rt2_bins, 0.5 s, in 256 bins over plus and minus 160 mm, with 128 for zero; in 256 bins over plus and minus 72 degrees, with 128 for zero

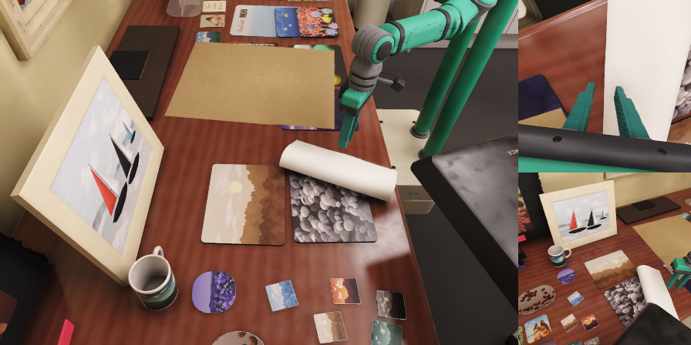R -5 368 52, 7 13 -99, 49 86 15, 33. Camera 216 1123 799, 2 -65 -76, -100 -2 0

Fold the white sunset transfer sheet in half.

0 143 166 153 117 134 63 101
